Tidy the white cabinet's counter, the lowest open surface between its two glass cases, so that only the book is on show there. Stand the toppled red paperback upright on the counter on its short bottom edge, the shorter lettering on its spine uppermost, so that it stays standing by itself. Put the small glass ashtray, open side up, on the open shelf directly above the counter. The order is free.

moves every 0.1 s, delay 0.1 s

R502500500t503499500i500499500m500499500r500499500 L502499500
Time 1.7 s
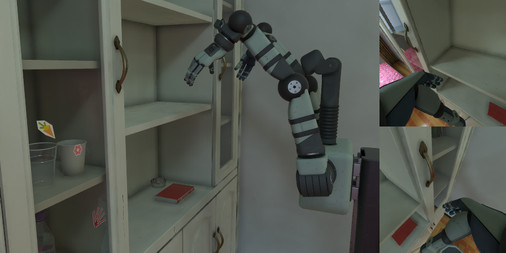C510 R552505631440578485525537589081t513490603i518589604m503589605r489590602e615517595 L507505529483579560581476554081t513510603i518411604m503411605r489410602e580514520

Rt519489494i500498500m500486500r500491501
Rt519486492i500486503m500481500r500481503
Rt517488492i500481503m500482500r499481502
Rt513494495i500482502m500486500r500482500
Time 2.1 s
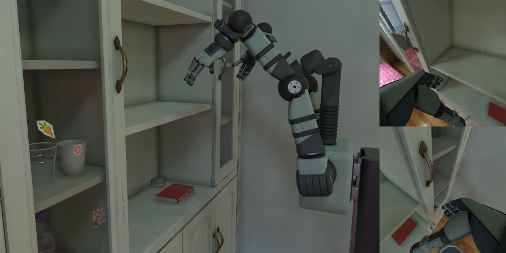C510 R552505631440578485525537589081t530479598i518581606m503574605r489577604e615517595 L507505529483579560581476554081t513510603i518411604m503411605r489410602e580514520

Rt511498496i500489500m500488500r500489498
Rt514499495i500493499r501492498
Rt518498491i500494499
Rt521501490i500494499r500498499
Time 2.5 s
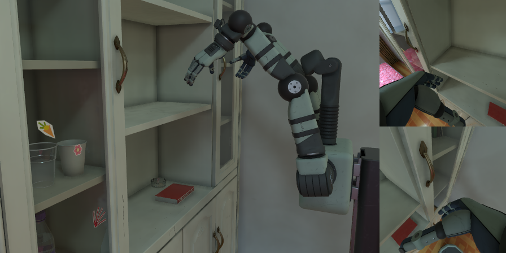C510 R552505631440578485525537589072t546478593i518564607m503561605r490562603e615517595 L507505529483579560581476554081t513510603i518411604m503411605r489410602e580514520

Rt519501489i500496499
Rt517502488
Rt516501486
Rt514501486
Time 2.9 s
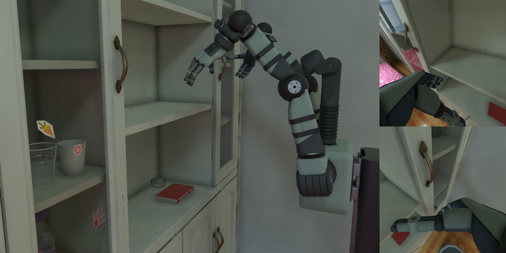C510 R552505631440578485525537589065t571482581i518559606m503560605r489560602e615517595 L507505529483579560581476554081t513510603i518411604m503411605r489410602e580514520

Rt513503486
Rt512503484
Rt511504483
R503499501t510505483
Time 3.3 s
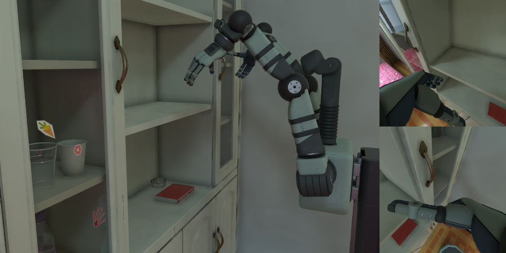C510 R552505631440578485525537589059t588488563i518559606m503560605r489560602e615517595 L507505529483579560581476554081t513510603i518411604m503411605r489410602e580514520

R504499501t508506486
Rt506506487
Rt506507484
Rt505506484
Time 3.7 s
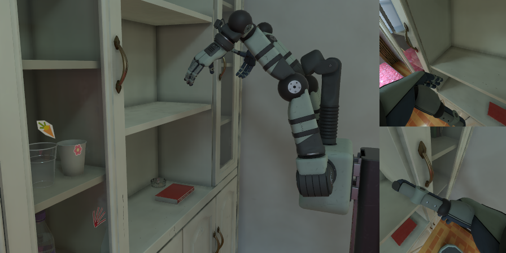C510 R553505631440578485525537589051t598496545i518559606m503560605r489560602e615517595 L507505529483579560581476554081t513510603i518411604m503411605r489410602e580514520

R500500500t504506486
R497504499499498500500
R492509497497496500500
R484517495496492500500
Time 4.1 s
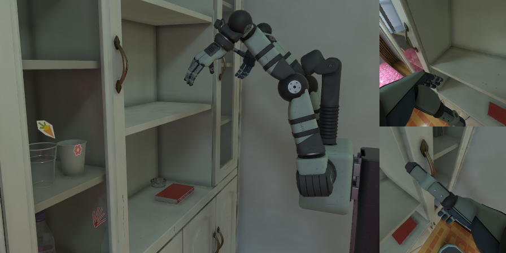C510 R552505631440578484524537589040t603507532i518559606m503560605r489560602e615517595 L507505529483579560581476554081t513510603i518411604m503411605r489410602e580514520

R477524494495489499500
R471531492493486498500
R468536489493484498500e488503516
R469539487494483498500e488504517
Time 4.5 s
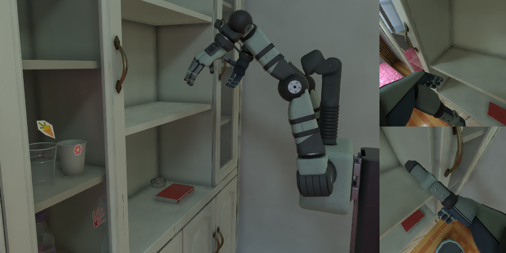C510 R540517627446577466509545589042t603505529i518559606m503560605r489560602e613517598 L507505529483579560581476554081t513510603i518411604m503411605r489410602e580514520

R471540486495482498500e488504518
R476541485497482497500
R481542484499482497500
R486542483501483497500
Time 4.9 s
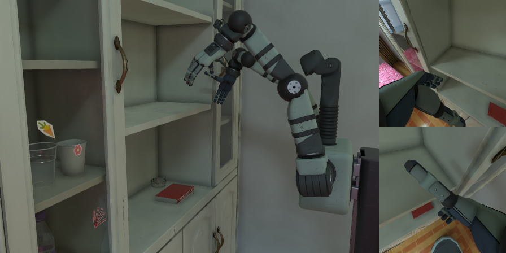C510 R528534620461576449488551585042t603505529i518559606m503560605r489560602e609519605 L507505529483579560581476554081t513510603i518411604m503411605r489410602e580514520

R490540483504483497500
R494538484506483497500
R497536485508484497500
R498533487510485499500
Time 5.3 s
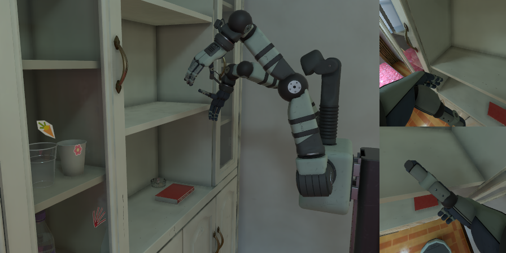C510 R524551614478581446469547583042t603505529i518559606m503560605r489560602e608520614 L507505529483579560581476554081t513510603i518411604m503411605r489410602e580514520

R498531488511485501500
R497530490511485502500
R495530492511486503500
R491530496512486504500
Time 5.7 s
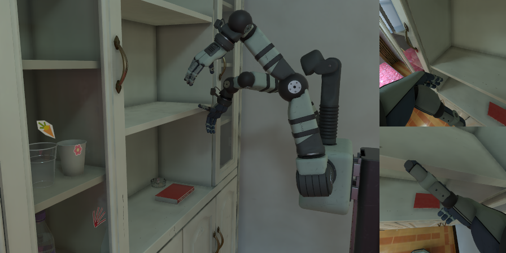C510 R523565609488589456451533581043t603504529i518559606m503560605r489560602e608520620 L507505529483579560581476554081t513510603i518411604m503411605r489410602e580514520

R487531500512486505500
R483533504512487506500
R479535509512488506500
R475536513512489506500
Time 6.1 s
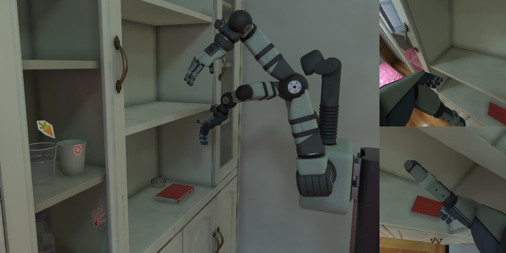C510 R516579610489595471434515573043t603504529i518559606m503560605r489560602e605523623 L507505529483579560581476554081t513510603i518411604m503411605r489410602e580514520

R472537516511489507500
R470537518511490507500
R470537520511491507500
R469536521511491507500
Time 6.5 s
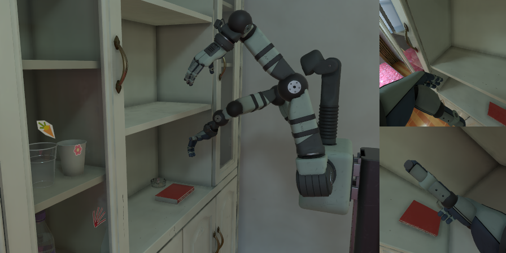C510 R503595618484598485423497563043t603504529i518559606m503560605r489560602e597529626 L507505529483579560581476554081t513510603i518411604m503411605r489410602e580514520

R469536521511491507500
R469536520512492507500
R469536520512492508500
R469536520512492509500
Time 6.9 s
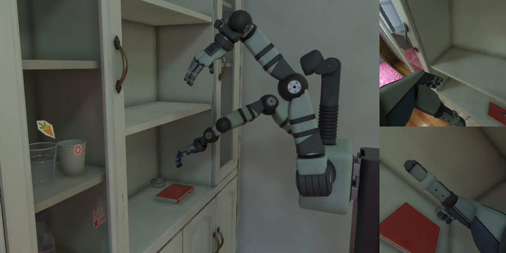C510 R489611627476597499416480551043t603504529i518559606m503560605r489560602e587539626 L507505529483579560581476554081t513510603i518411604m503411605r489410602e580514520

R470536520511492509500
R474533518511493508500
R479527515510495507500
R486519510507496506500
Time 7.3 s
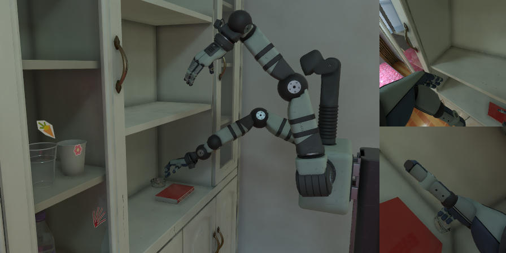C510 R476626635465593511414463536043t603504529i518559606m503560605r489560602e577554627 L507505529483579560581476554081t513510603i518411604m503411605r489410602e580514520

R492511506504497504500
R497504503502499502500
hold
hold
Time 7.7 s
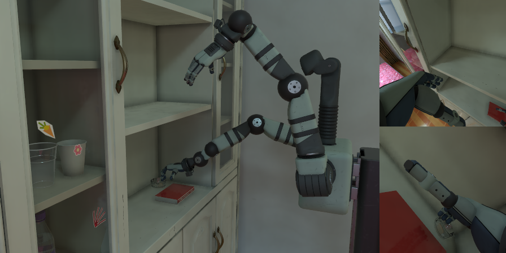C510 R472630637460591515415458531043t603504528i518559606m503560605r489560602e574561627 L507505529483579560581476554081t513510603i518411604m503411605r489410602e581514520

hold
R502504501
R502510501
R502518501
R503523501
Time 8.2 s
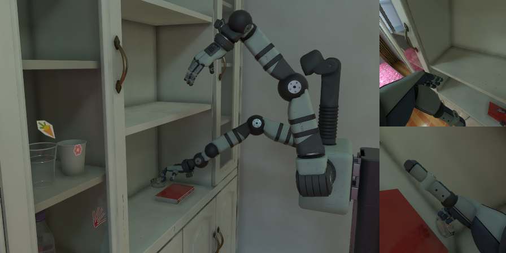C510 R473632638460591515415458532043t603504528i518559606m503560605r489560602e574563627 L507505529483579560581476554081t513510603i518411604m503411605r489410602e580514520

R505522500
R508516498
R515509495e502500507
R520502493e505491507
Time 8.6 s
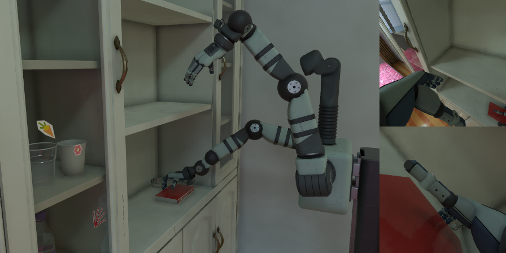C510 R474641637460591515415458532043t603504528i518559606m503560605r489560602e572567627 L507505529483579560581476554081t513510603i518411604m503411605r489410602e580514520

R524499490
R527499488
R528499487i500499499
R527499488i500498499
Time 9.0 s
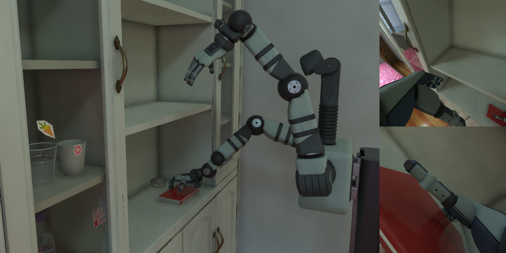C510 R483642634460590515415457532044t603504528i518561606m503560605r489560602e575562629 L507505529483579560581476554081t513510603i518411604m503411605r489410602e581514520

R526499488i500498499
R526499489i500498499
R523499490i500499500
R519499492
